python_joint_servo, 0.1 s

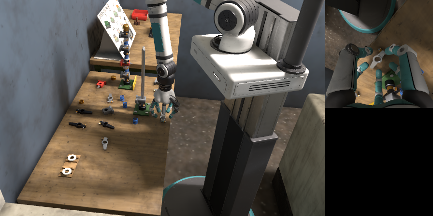R joints 56 69 127 0 -15 -20, 214 -224 39, 0 0 -100, 81 -59 0, 57, tips 0 -37 146, 35 -11 147, 21 30 147, -22 30 147, -35 -11 146. Torso joints 911. Base. Camera 596 873 937, -26 -76 -60, -96 28 6
arm.servo_j([0.971, 1.197, 2.215, -0.005, -0.267, -0.341])
arm.gripper.move(0.057)
arm.move_thumb(0.000, -0.037, 0.146)
arm.move_index(0.035, -0.011, 0.147)
arm.move_middle(0.021, 0.030, 0.147)
arm.move_ring(-0.022, 0.030, 0.147)
arm.move_little(-0.035, -0.011, 0.146)
torso.move(0.911)
base.move(0.000, 0.000, 0.000)

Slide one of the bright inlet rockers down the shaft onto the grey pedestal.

arm.servo_j([0.972, 1.254, 2.171, -0.004, -0.281, -0.343])
arm.move_thumb(0.000, -0.036, 0.147)
arm.move_middle(0.021, 0.029, 0.147)
